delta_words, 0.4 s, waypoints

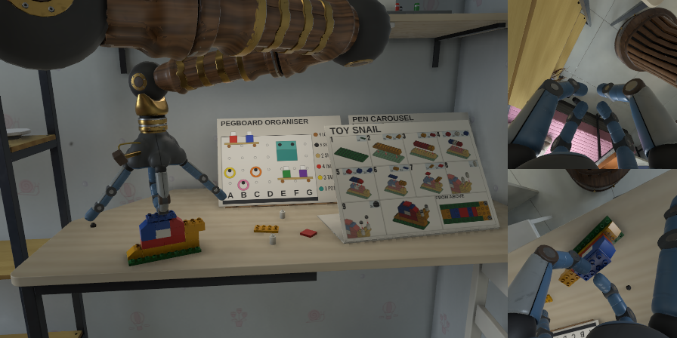R -215 272 773, 0 100 0, -40 0 92, 14, tips 0 -17 161, 142 0 161, 0 17 161, -145 0 158. L -801 79 756, 0 100 0, 99 0 -17, 30, tips 0 25 178, 25 0 178, 0 -25 178, -25 0 178. Camera 374, 0 23 97, 100 2 0

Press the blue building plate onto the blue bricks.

R down 12 cw 1 close 11t500503501i504500496m500498501r500500499 L right 0 open 1i500500500m500500500r500500500
